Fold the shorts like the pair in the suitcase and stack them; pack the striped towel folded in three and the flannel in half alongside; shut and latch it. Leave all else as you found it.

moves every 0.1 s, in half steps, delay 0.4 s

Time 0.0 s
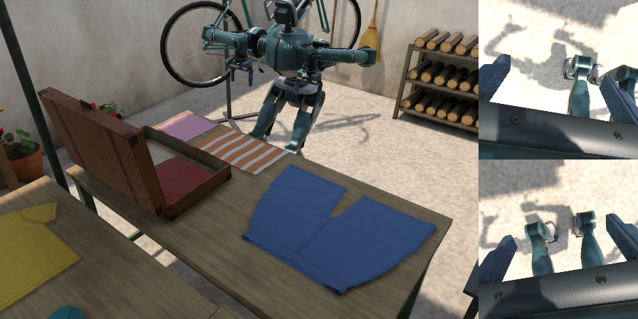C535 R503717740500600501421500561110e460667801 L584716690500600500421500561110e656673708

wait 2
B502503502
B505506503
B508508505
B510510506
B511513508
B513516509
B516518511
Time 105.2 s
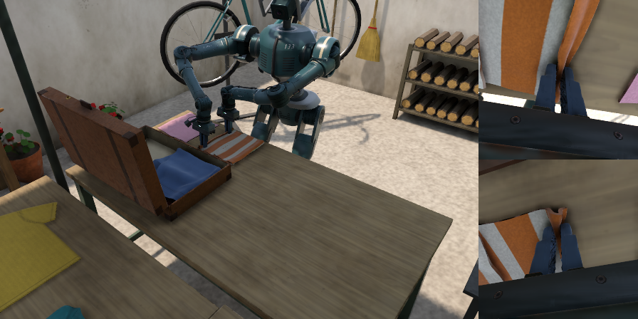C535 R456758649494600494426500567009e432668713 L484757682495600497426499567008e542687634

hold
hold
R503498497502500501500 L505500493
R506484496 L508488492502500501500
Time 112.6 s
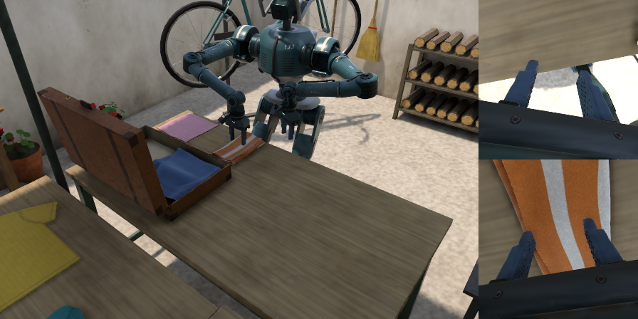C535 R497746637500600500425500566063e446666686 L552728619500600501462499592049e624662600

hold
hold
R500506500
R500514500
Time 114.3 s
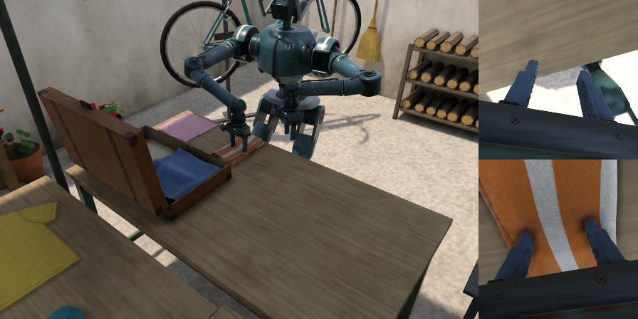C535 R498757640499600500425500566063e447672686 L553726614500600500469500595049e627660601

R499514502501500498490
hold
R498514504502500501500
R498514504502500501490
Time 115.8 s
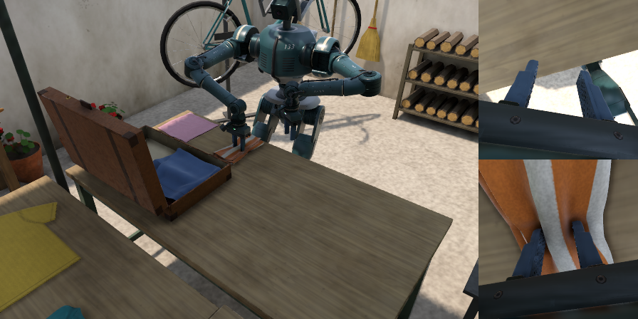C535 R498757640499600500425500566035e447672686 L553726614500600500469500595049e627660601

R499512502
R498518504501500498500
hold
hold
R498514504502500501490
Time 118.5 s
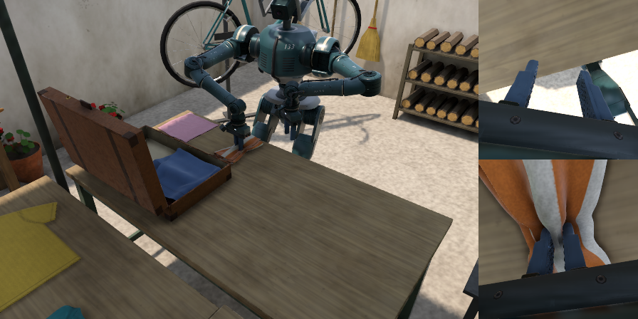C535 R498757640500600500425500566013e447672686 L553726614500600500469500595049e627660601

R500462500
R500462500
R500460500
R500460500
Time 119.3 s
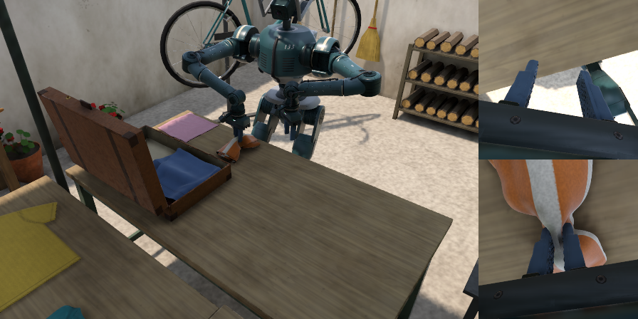C535 R498744640501600500425500566012e445666687 L553726614500600500469500595049e627660601

R488452488500532500500
R485454485500534500500
R481456483500536500500
R479460482500536500500
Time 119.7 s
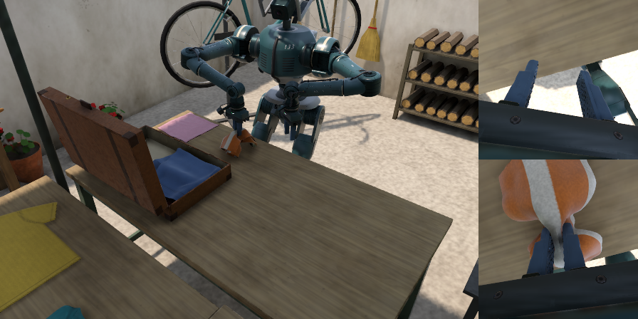C535 R497735639500600500435500576012e444662688 L553726614500600500469500595049e627660601

R478468480500536500500
R478476480500536500500
R479480482500536500500e503484499
R478482481500536500500
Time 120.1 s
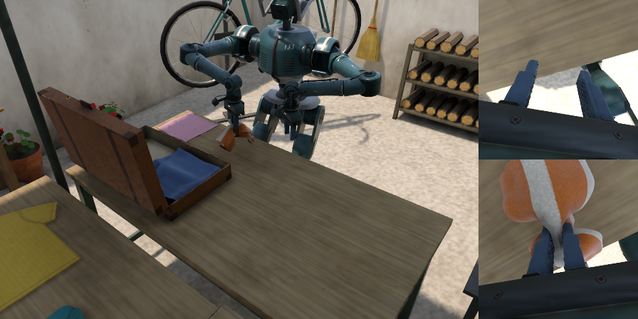C535 R494725636500600500455500589012e443657690 L553726614500600500469500595049e627660601

R478484481500536500500
R476484481500534500500
R476486481500532500500
R476488481500532500500
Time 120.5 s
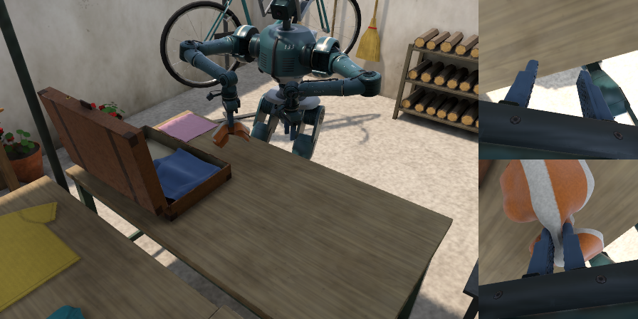C535 R489720632500600500479500598012e443654690 L553726614500600500469500595049e627661601

R474490480500532500500
R474492480499530502500
R478492481499528502500
R478494481500526500500
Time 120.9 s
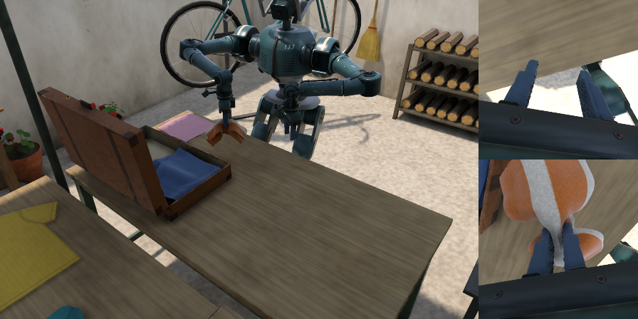C535 R484717628500600500503500600012e443652690 L553726614500600500469500595049e627661601

R477494483500524500500
R479496484500524500500
R479496484500522500500
R479498484500522500500
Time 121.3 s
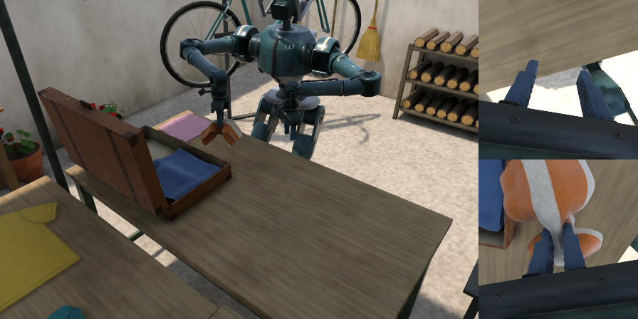C535 R479715623500600500524500597012e444652689 L553726614500600500469500595049e627661601

R479500484500522500500
R480500485500520500500
hold
R496500498
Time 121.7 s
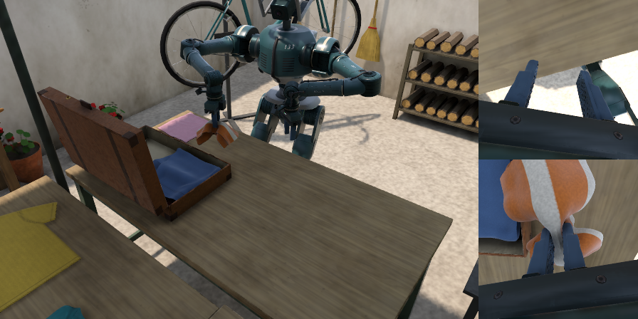C535 R474714620500600501539499592012e444652688 L553726614500600500469500595049e627661601

hold
hold
hold
hold
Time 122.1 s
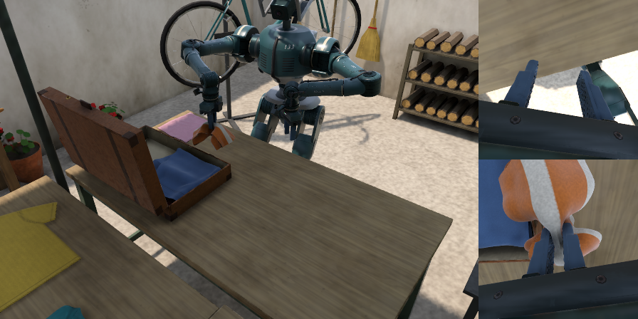C535 R471714617500600501549499587012e445652687 L553726614500600500469500595049e627661601

hold
hold
hold
hold
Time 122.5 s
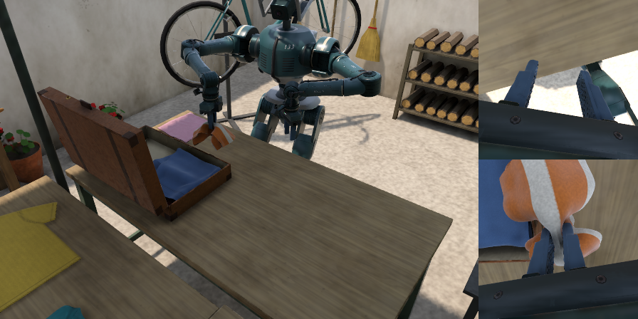C535 R471714618500600501548500588012e445652688 L553726614500600500469500595049e627661601

hold
hold
hold
hold
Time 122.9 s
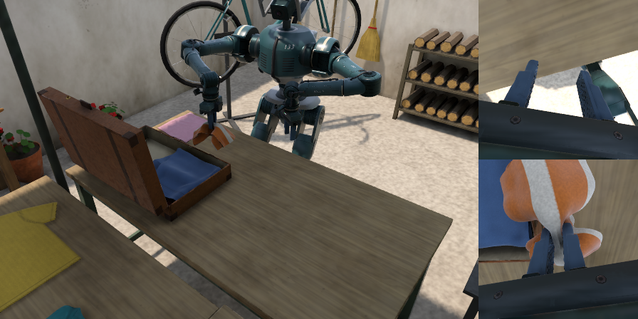C535 R471714618500600501548500588012e445652688 L553726614500600500469500595049e627661601

hold
hold
hold
B501497499
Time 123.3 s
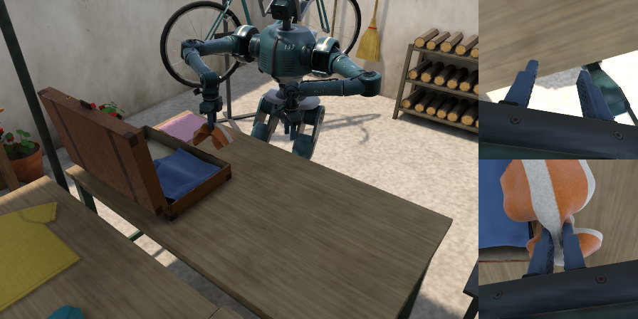C535 R471714618500600501548500588012e445652688 L553726614500600500469500595049e627661601

B502493496
R498500499 B504487494
B506482492
B508478489
B509474487
B509470485
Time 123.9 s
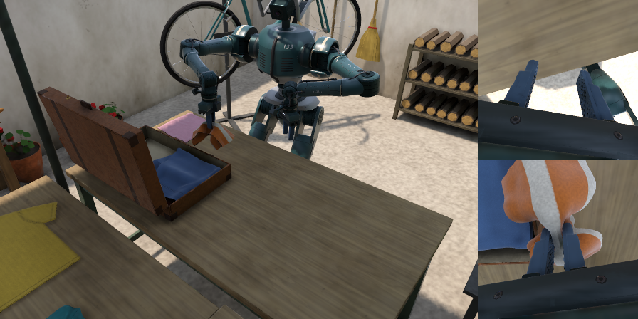C535 R468714619500600501549500587012e444652688 L551726614500600500470500595049e625661601

B510467484
B511465483
B512463483
B512462482
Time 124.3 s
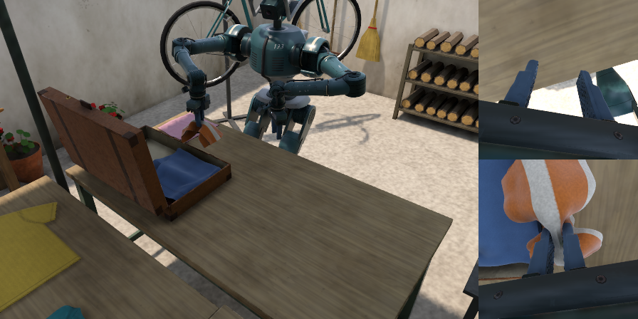C535 R455714624500600501552500586012e434652694 L537726617500600500473500596049e612661601

B512462482
B511464482
B511466483
B510467484
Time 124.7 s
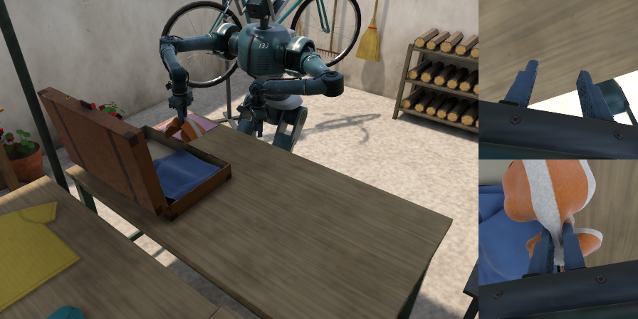C535 R434714634500600501556500583012e418652705 L516726623500600500478500598049e591661603

B509470486
B508474488
B507478489
B506483491
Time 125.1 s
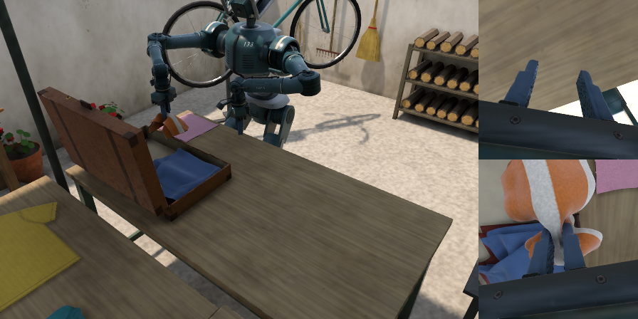C535 R415714645500600500560500580012e401652717 L496726630500600500483500599049e569661606

B504488494
B502493497
hold
hold
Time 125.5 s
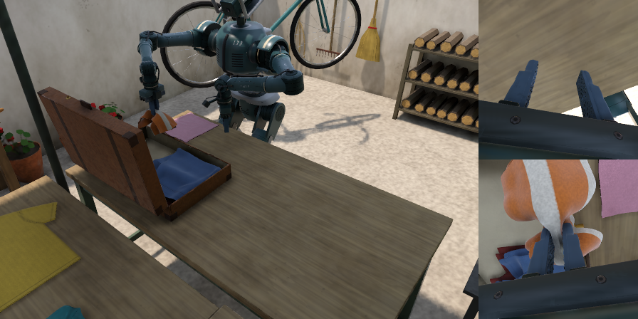C535 R401714653500600500563500577012e390652726 L482726635501600500487500599049e553661609

hold
hold
hold
hold
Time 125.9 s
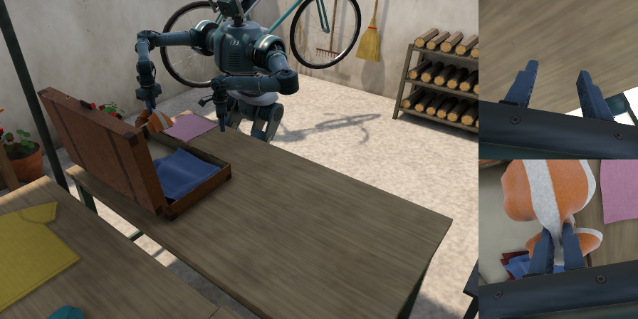C535 R398714655500600500564500577012e386652729 L479726636501600500488500599049e548661610

hold
hold
hold
hold
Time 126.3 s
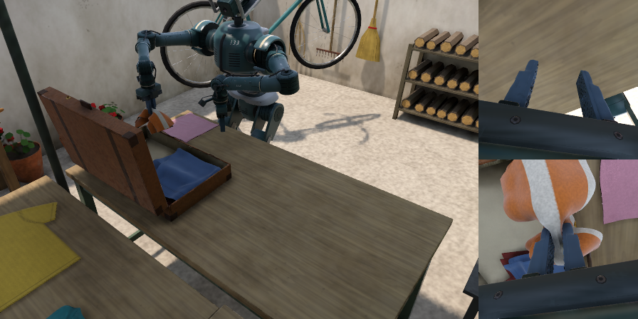C535 R398714655500600500564500577012e386652729 L479726636500600500488500599049e549661610

hold
hold
hold
hold
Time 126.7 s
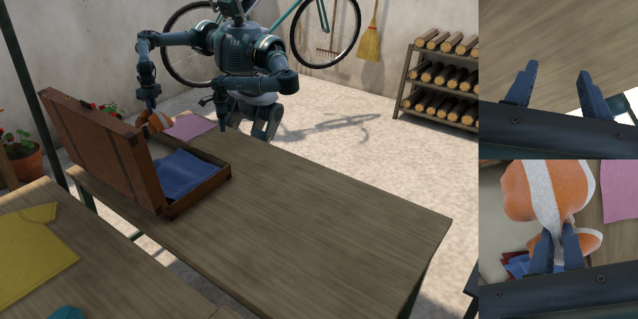C535 R398714655500600500564500577012e386652729 L479726636500600500488500599049e549661610

hold
hold
hold
hold
hold
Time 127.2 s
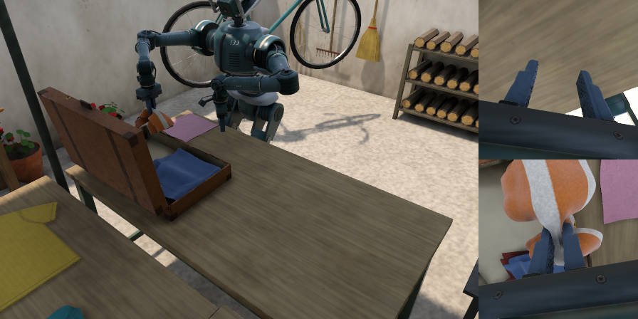C535 R398714655500600500564500577012e386652729 L479726636500600500488500599049e549661610

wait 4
R491500492497502497500
R481500483494502493500
R473502477493502491500
R468504473490502489500
R464504471488502488500
R462506472487502485500
R465510476484502482500
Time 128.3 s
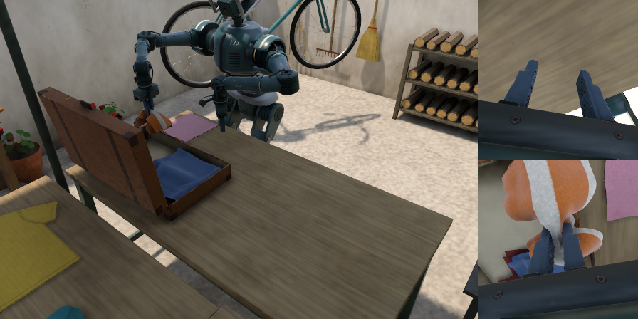C535 R396714653503600498564499577012e386653729 L479726636500600500488500599049e549661610

R470512483484504482500
R476516494486504483500
R484520502487502485500
R491526507490502489500
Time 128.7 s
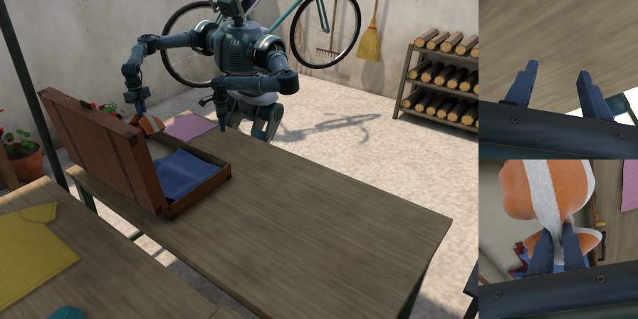C535 R388715647514598489564500577012e387657728 L479726636500600500488500599049e549661610

R493528506492502492500
R494528504494500493500
R494522504494500493500
R497514503
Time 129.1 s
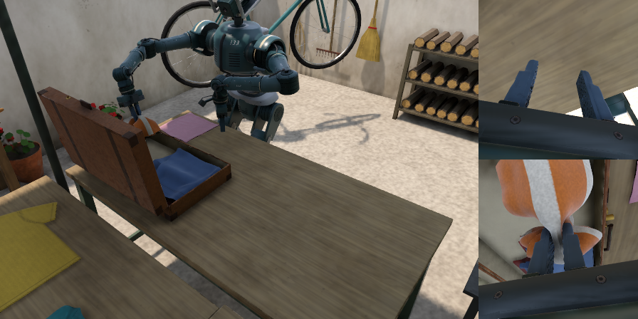C535 R384719646525594479565500576012e385662730 L479726636500600500488500599049e549661610

hold
hold
hold
hold
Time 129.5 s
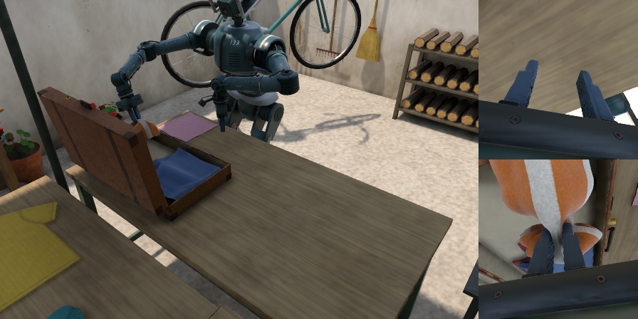C535 R382725647530592475565500576012e384667733 L479726636500600500488500599049e549661610

hold
hold
hold
hold
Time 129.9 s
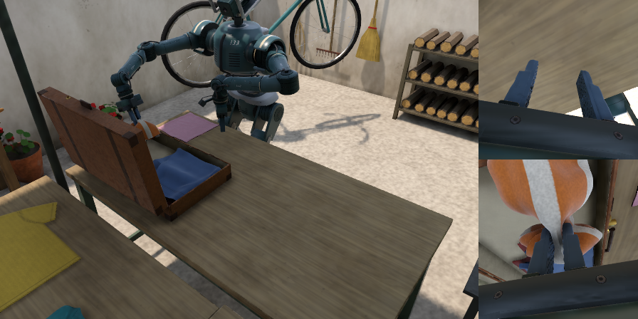C535 R383725647530592475565500576012e384667733 L479726636500600500488500599049e549661610

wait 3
R504504495
R510506491498502499500
R512510488499502497500
R511512490
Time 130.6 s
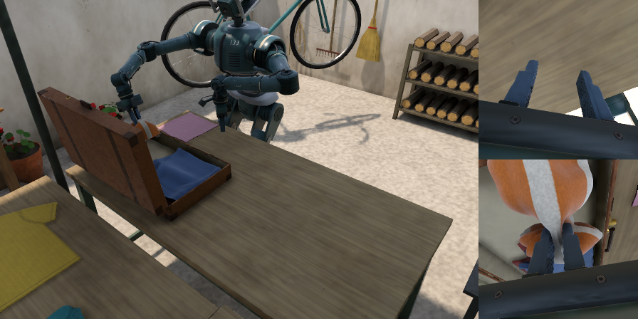C535 R383725647530592475564500576012e384667733 L479726636500600500488500599049e549661610

R508514492497500497500
R506518496495502496500
R504522495493502495500
R504526495494502493500
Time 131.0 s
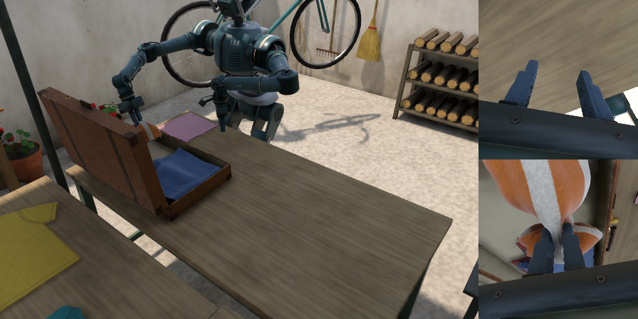C535 R385726645531592474565500576012e385668732 L479726636500600500488500599049e549661610

R503528497496502494500
R506530496496500494500
R507526494494500493500
R508524492492502492500
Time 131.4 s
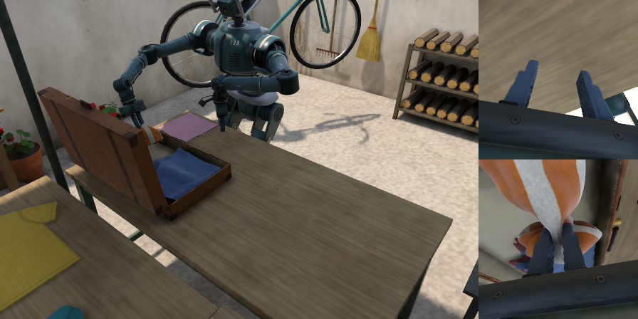C535 R386731644534590471565500576012e385671732 L479726636500600500488500599049e549661610

R510522491492502492500
R513524490494502493500
R512520488494502493500
R511518490494500493500
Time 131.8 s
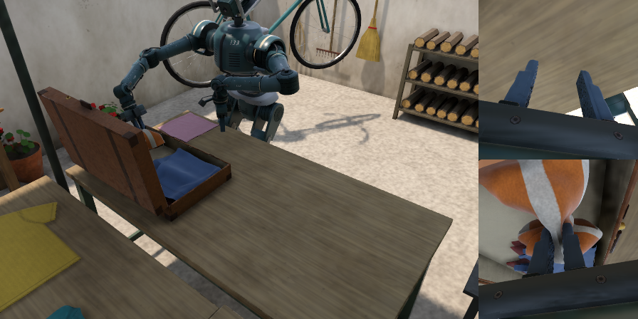C535 R387737643538587468564500576012e386676732 L479726636500600500488500599049e549661610

R511516490494500493500
R513514490495502496500
R513512490495502496500
R510510491495502496500
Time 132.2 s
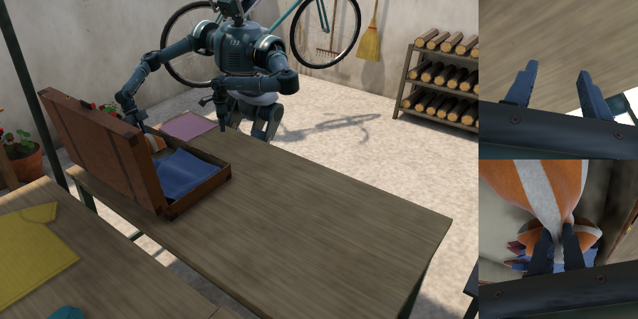C535 R390741641542583464565500576012e387680731 L479726636500600500488500599049e549661610

R507508494
hold
hold
R498500499501500498500
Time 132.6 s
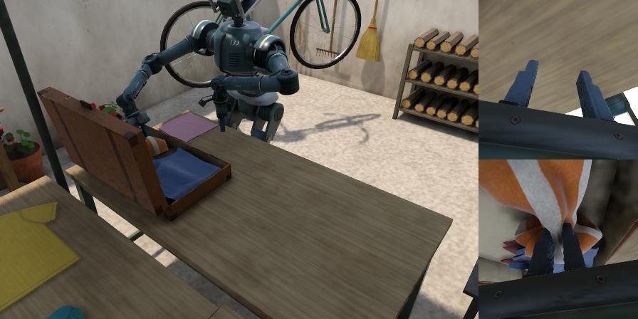C535 R393744639545580461565500576012e389683730 L479726636500600500488500599049e549661610

hold
hold
hold
hold
hold
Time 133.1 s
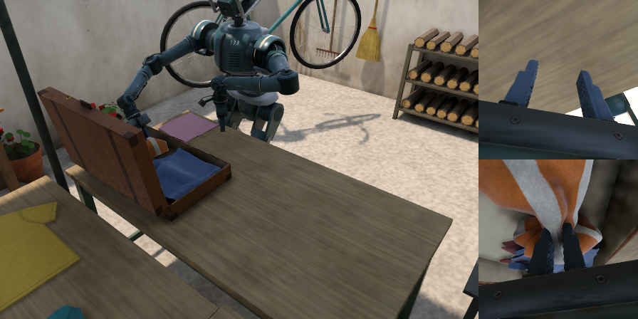C535 R393745638546580461565500576012e390684730 L479726636500600500488500599049e549661610

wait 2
R500490500498502499500
R500480500497500497500
R501474498495500496500
R503472499496502494500
R503470497494502493500
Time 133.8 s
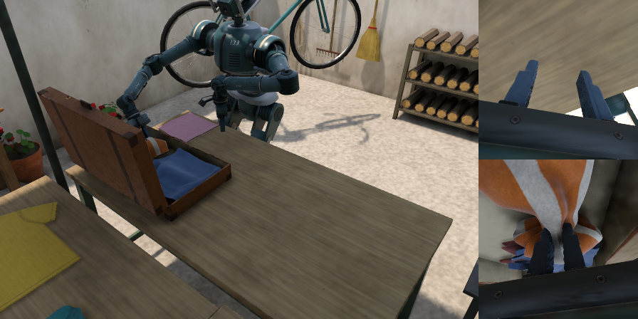C535 R393745638547579461565500576012e390684729 L479726636500600500488500599049e549661610

R503472497492500492500
R507482494493500491500
R510494491493502491500
R517498486493502491500
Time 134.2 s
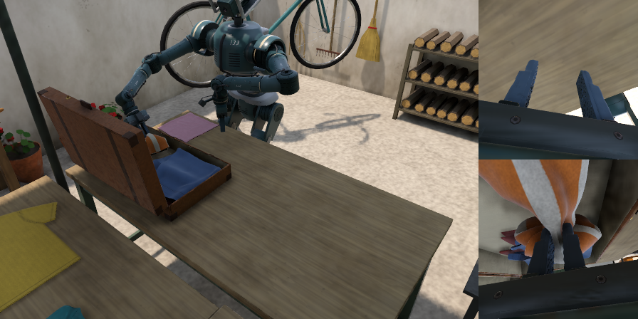C535 R393739638549577459565500576012e388683731 L479726636500600500488500599049e549661610

R523498482492500492500
R526500481493500495500
R524502480495502496500
R521500483497502497500
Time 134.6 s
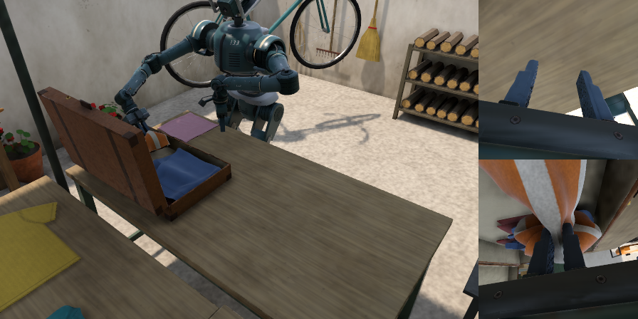C535 R395736637554571455565500576012e388683732 L479726636500600500488500599049e549661610

R516500487497500497500
R510500491
hold
hold
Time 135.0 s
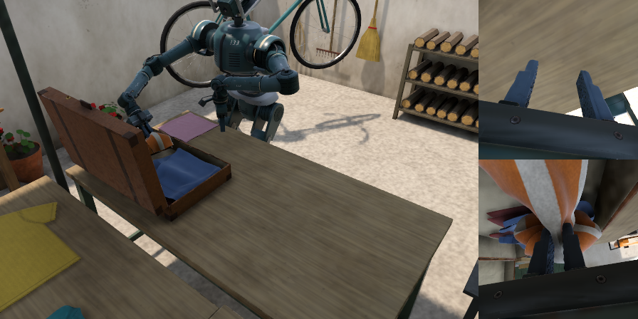C535 R400736633556567452565500576012e390686730 L479726636500600500488500599049e549661610

hold
hold
hold
R503506499
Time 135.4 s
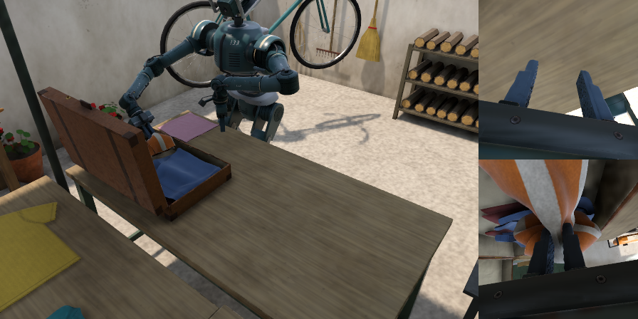C535 R402736631557566452564500577012e391686729 L479726636500600500488500599049e549661610

R503512497
R503516497
R503516497
R506518496
R503522497
R501522498
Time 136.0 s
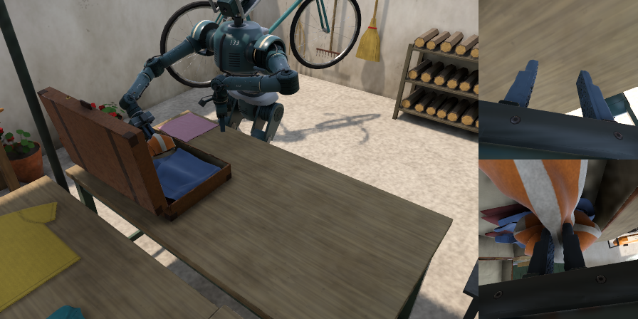C535 R402737631557566452564500577012e391687728 L479726636500600500488500599049e549661610

R500522500502502501500
R497522501506502507500
R494522504509502510500
R491518505510502513500
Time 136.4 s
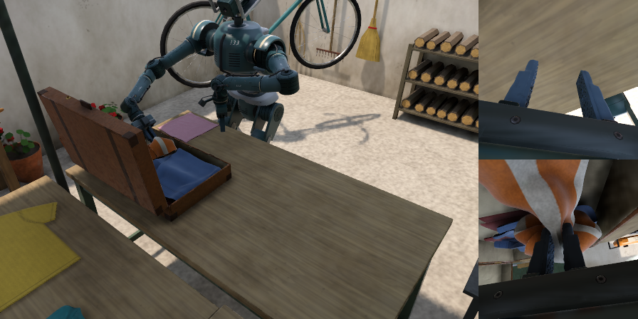C535 R403741630557566452564500577012e393689727 L479726636500600500488500599049e549661610

R490518509511500514500
R488512508510500511500
R488510508508502508500
R488510508506502507500
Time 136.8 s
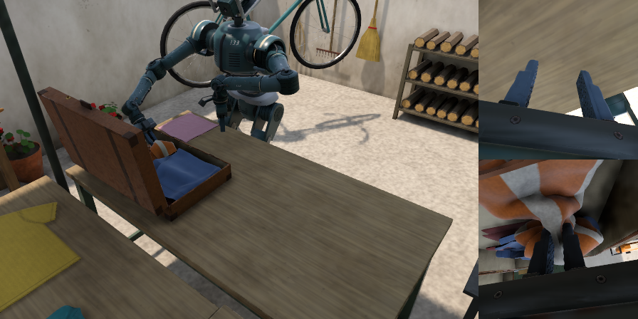C535 R403746631554570454565500576012e394689726 L479726636500600500488500599049e549661610

R491508507506500507500
R494504504
hold
hold
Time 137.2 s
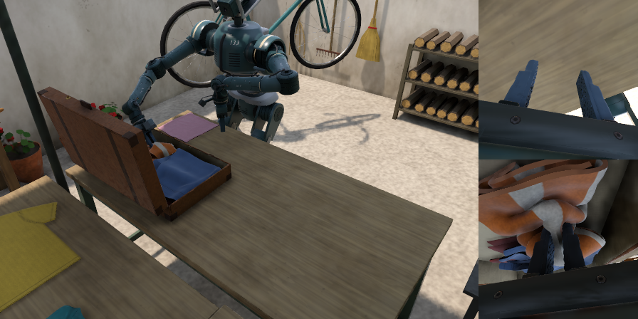C535 R401749632549577459565500576012e394687725 L479726636500600500488500599049e549661610

R497502501
R497502501503502503500
R496504500506502507500
R495504502507502509500
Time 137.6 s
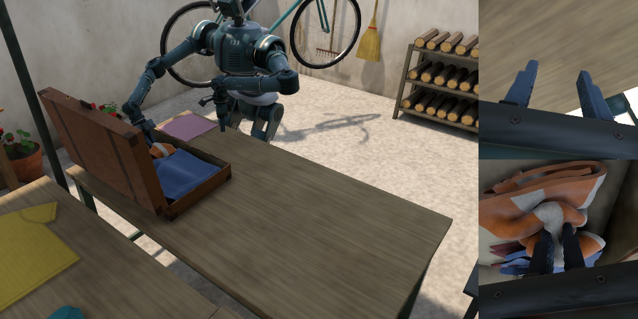C535 R400749633547579461564500577012e394687725 L479726636500600500488500599049e549661610

R495504502507500509500
R494504504509500510500
R494506504510502511500
R495506502511502514500
R495506502511500514500
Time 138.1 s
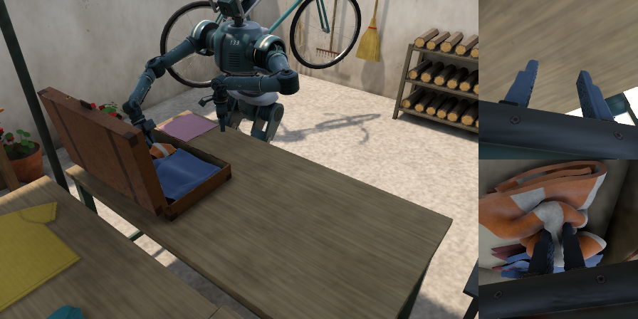C535 R399750633543582463565500576012e393686724 L479726636500600500488500599049e549661610

R494506504511500514500
R493508506513502516500
R493508506514502517500
R493508506514500517500
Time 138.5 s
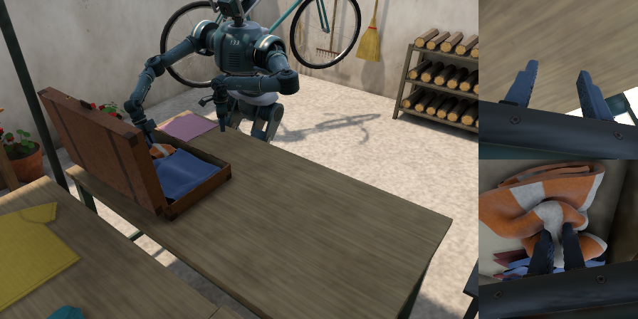C535 R399750634537588469565500576012e394683722 L479726636500600500488500599049e549661610

R491508505514500517500
R493510506514500517500e514482473
R491510507514502517500
R491510507515502515500
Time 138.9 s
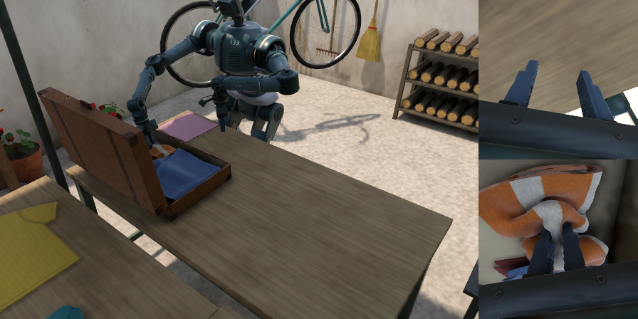C535 R398751635527593476565500576012e395680719 L479726636500600500488500599049e549661610

R491510507513502515500
R492510508513500515500
R492510508511500514500
R491512507511500514500
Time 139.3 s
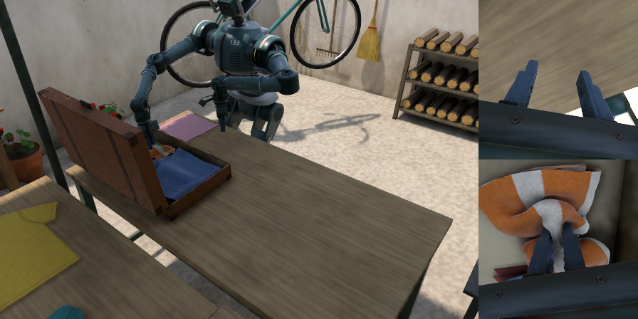C535 R397752635517598485565500576012e398677714 L479726636500600500488500599049e549661610

R491512507511502514500
R491512507510502511500
R490512509509500508500
hold
